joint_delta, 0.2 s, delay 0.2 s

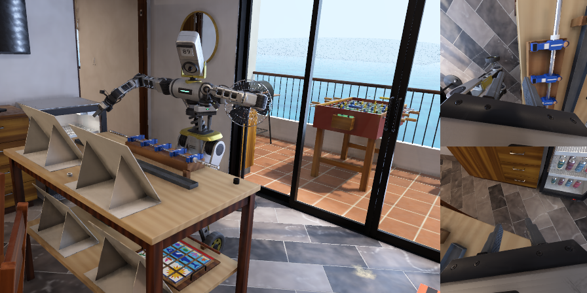R joints 64 97 -78 119 -140 76 94, 377 -556 129, 35 -61 -71, -87 -50 0, 48. L joints 92 87 -77 131 100 -101 -64, 298 331 191, 0 0 -100, 94 -34 0, 40. Torso joints 431. Base. Camera 1611 1462 610, -76 -59 -29, -63 78 5

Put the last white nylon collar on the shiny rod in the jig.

R500501500501499499501500 L500500500500500499500500 B500500645
